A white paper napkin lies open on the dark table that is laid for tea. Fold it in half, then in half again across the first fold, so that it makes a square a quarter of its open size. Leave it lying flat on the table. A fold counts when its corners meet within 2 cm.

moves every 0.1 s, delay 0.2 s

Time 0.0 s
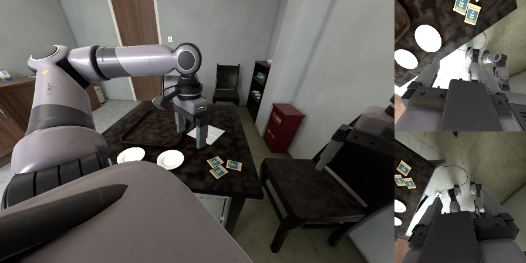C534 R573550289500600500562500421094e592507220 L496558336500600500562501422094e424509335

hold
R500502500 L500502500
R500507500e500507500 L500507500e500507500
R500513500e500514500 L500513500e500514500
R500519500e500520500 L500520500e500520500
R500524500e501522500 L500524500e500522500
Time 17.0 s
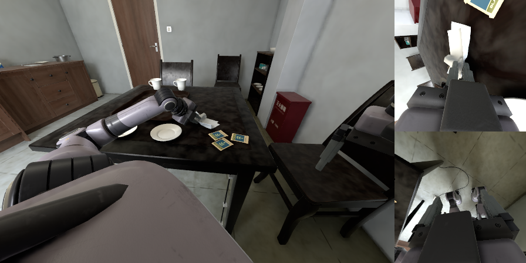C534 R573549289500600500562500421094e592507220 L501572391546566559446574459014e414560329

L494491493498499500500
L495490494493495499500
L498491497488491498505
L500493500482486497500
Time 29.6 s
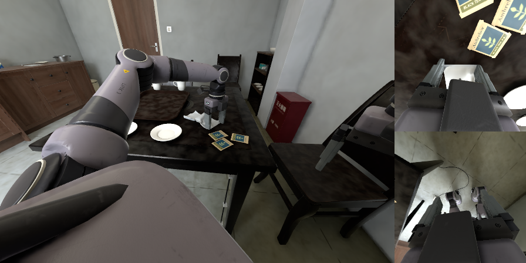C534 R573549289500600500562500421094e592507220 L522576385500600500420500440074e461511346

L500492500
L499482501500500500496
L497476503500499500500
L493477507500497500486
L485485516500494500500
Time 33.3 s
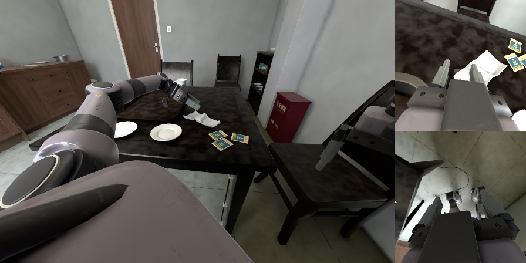C534 R573549288500600500562500421094e592507220 L503565415581558503503500400050e434530346

L495496484490483520500
L494498485490482520500
L494499486490482521500
L494499486490482521500
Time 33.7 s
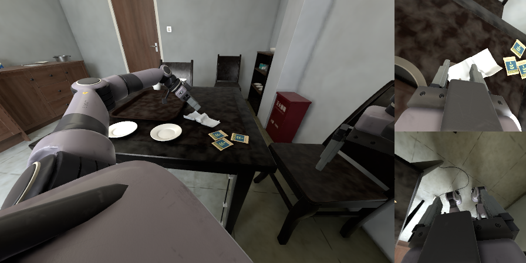C534 R573549288500600500562500421094e592507220 L502564410565575510523492403050e429527343

L494500486490482521500
L493503485490482520500
L493505485490483520500
L493508484489483520500
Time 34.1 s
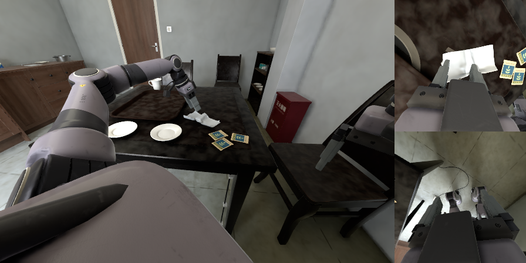C534 R573549289500600500562500421094e592507220 L499564405537592512550491414050e431521343

L493510485489482520500
L493511486490483519500
L495511490494490513500
L496511494
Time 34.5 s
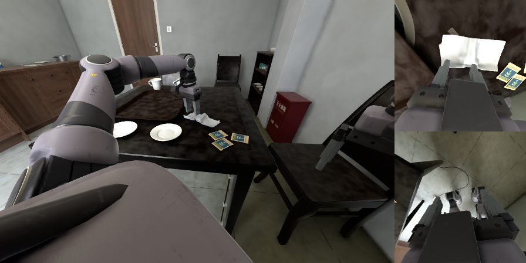C534 R573549288500600500562500421094e592507220 L496567398507600503572497431050e440514344

L496509495
L497507496
L497506496
L496506495
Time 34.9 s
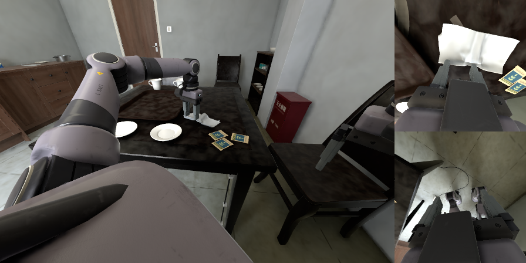C534 R573549288500600500562500421094e592507220 L494571395499600500576500435050e443513344

L496506495
L497506495
L497506496500499500500
L497506497
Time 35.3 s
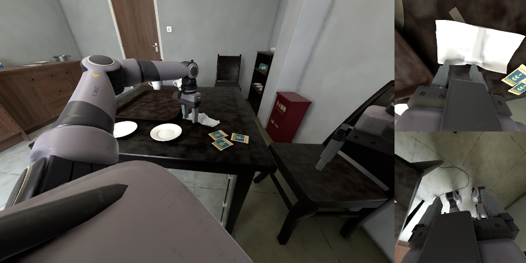C534 R573549289500600500562500421094e592507220 L493574393500600500576500435050e440514344

L498505498
L499504499
L499503499
L499501499
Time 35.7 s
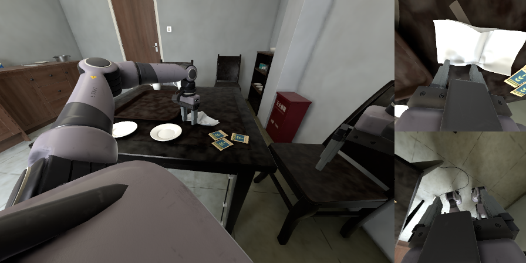C534 R573549289500600500562500421094e592507220 L492576392500600500576500436050e438515344

L499494500
L501485501499500500510
L508477503
L515475505500500500520
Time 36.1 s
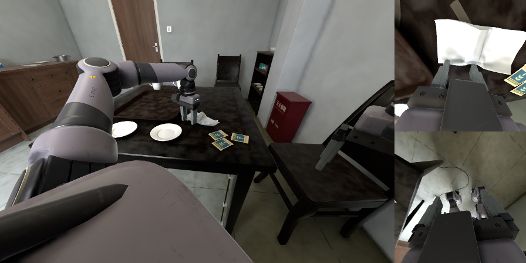C534 R573549288500600500562500421094e592507220 L491574392500600500577500436050e438515344

L523482509
L528489511
L520495508
hold
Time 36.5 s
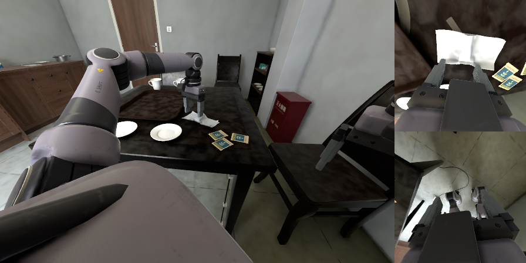C534 R573549289500600500562500421094e592507220 L499566395499600500576500436070e445510344

hold
hold
hold
hold
L501501501500514500497
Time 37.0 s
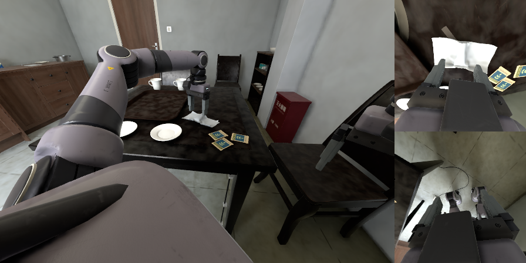C534 R573549289500600500562500421094e592507220 L502565396499600500576500436070e452509345

L502501501500527500494
L503501501500533500500
L503501501500534499491
L502501501501534500500
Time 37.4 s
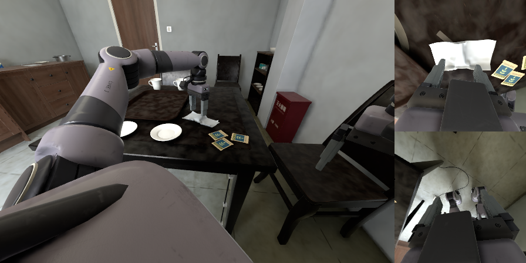C534 R573549288500600500562500421094e592507220 L503565397499600500558500419070e452510345

L502501502501533500496
L503501501500534500500
L502502501500533500497
L501502501500534499500
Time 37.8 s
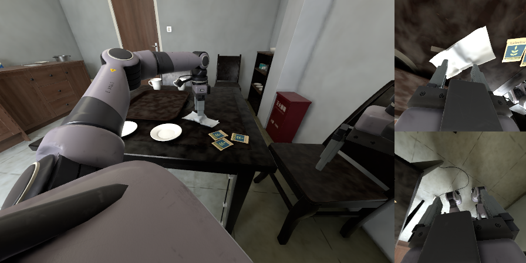C534 R573549289500600500562500421094e592507220 L504565397500600500513500401057e453511345

L501502501500534499500
L501505501500534500500
L502508501501531500500
L501507501501520500500
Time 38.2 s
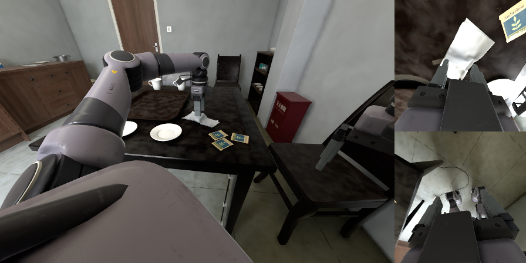C534 R573549288500600500562500421094e592507220 L504566397500600500465500406054e453512346

hold
hold
hold
L500501500500500500504
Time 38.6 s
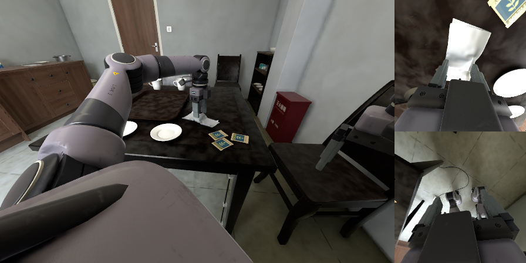C534 R573549288500600500562500421094e592507220 L505569398500600500444500417054e453513346

L500503500
L500505500
L500506500
L500506499
L500506499499499500500
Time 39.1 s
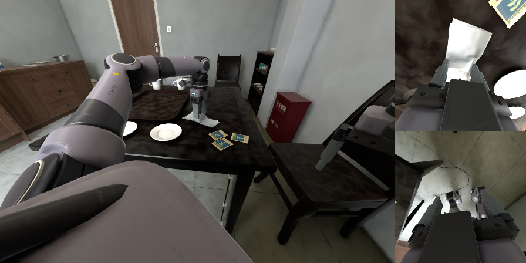C534 R573549288500600500562500421094e592507220 L505570398500600500444500417058e453513346

L500506500
L501506501
L501506500
L500506500
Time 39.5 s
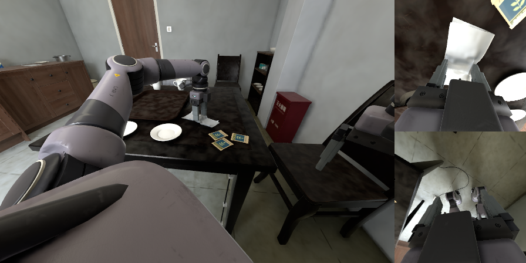C534 R573549288500600500562500421094e592507220 L505573398500600499444499417058e453514347

L499506500
L500506500
L500506500
L500506500
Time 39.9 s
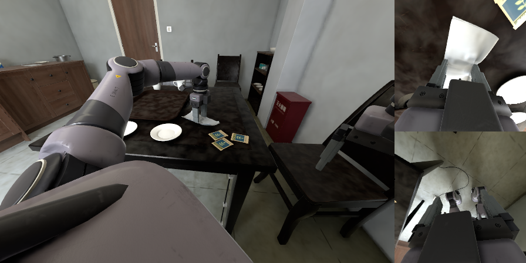C534 R573549288500600500562500421094e592507220 L505575398500600499444499417058e453515347

L500500500
hold
hold
hold
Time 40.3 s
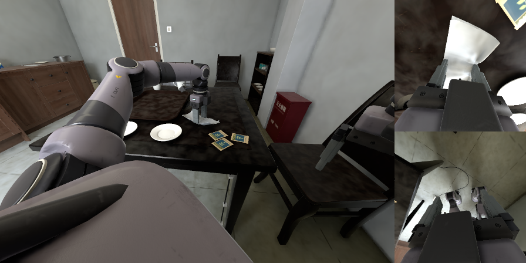C534 R573549289500600500562500421094e592507220 L505576398500600500444499417058e453515347

hold
hold
L500502500
L500503500
L500504500
hold
hold
L500501500
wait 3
L500501500500500500505
L500503500
L500504500
hold
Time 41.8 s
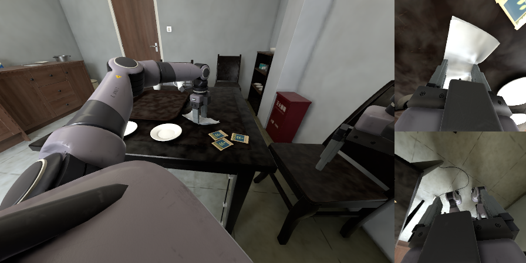C534 R573549289500600500562500421094e592507220 L505576398500600500444500417058e453515347

L500504500500500500506
hold
L499504500500500500505
hold
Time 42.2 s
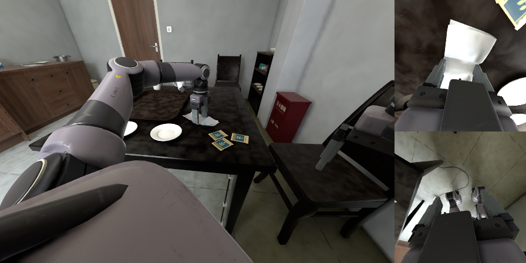C534 R573549289500600500562500421094e592507220 L505576398500600500444500417068e453516347

L499504500499500500506
hold
hold
hold
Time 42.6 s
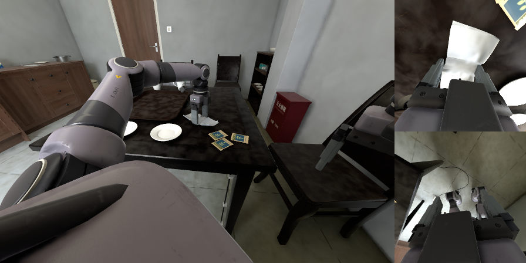C534 R573549289500600500562500421094e592507220 L505576398500600500444500417078e453516347

L499504500500500500500
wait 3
L499494500500496500500
L499485500500492500490
L500480500500486500490
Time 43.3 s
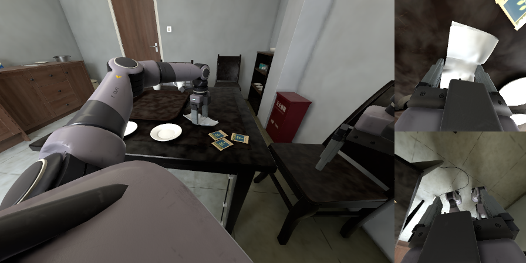C534 R573549289500600500562500421094e592507220 L505576398500600500444500417078e453516347

L500483499500481500485
L500490499500474500500
L499495499500469500477
L499498499500466500500
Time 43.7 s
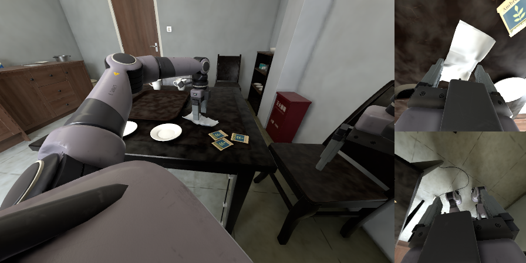C534 R573549288500600500562500421094e592507220 L505569398500600500461500408078e453513346

L499499499499466500479
L499499499499466500500
L499499499500466500491
L499499499500465500500
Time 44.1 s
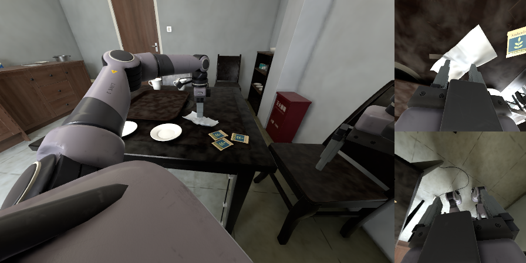C534 R573549289500600500562500421094e592507220 L504568397501600500506500400047e453511346

L499499499499465500492
L499499499499465500500
L499499499500468501500
L499500499500479501500
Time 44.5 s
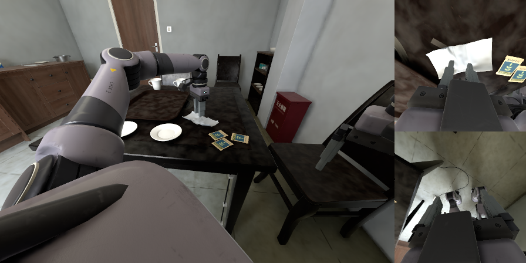C534 R573549288500600500562500421094e592507220 L504568397501600500554500416030e452510345

hold
hold
hold
L515502501500497500500
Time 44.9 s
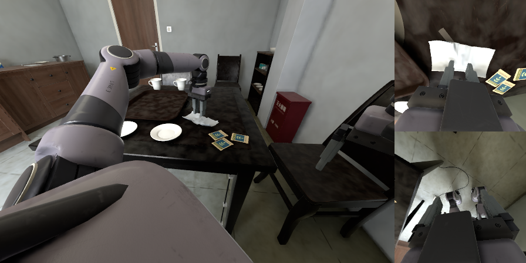C534 R573549288500600500562500421094e592507220 L504567396500600500577500436030e453509345

L528504501500494500500
L534506501500493500500
L530507501500493499500
L524509501
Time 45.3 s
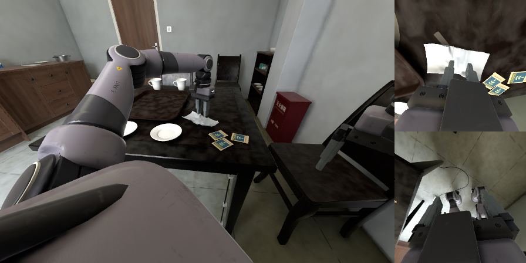C534 R573549288500600500562500421094e592507220 L509568397500600500579500439030e458509345

L517510501500498500500
L509509501
L506508500
L505507499
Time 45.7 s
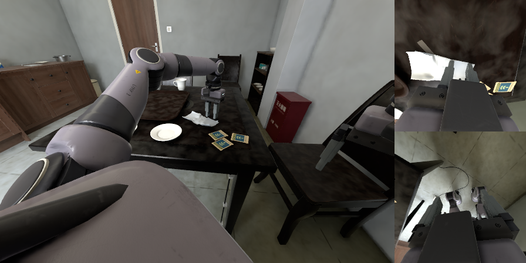C534 R573549288500600500562500421094e592507220 L520572397500600500583500444030e469511346

L505506499
L504506499
L503505499
L502504500
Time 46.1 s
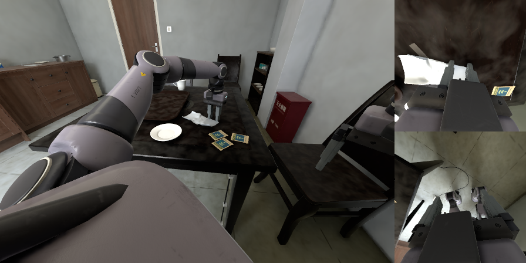C534 R573549288500600500562500421094e592507220 L522575397500600500583500445030e471512346

L500500500
L498492500
L493483500
L480481500
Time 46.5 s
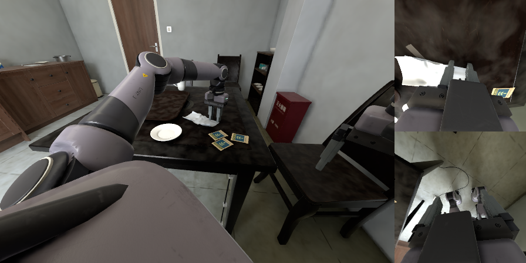C534 R573549289500600500562500421094e592507220 L523576396500600500583500445030e471513346

L467487499
L459494499
L460496499
L474498500
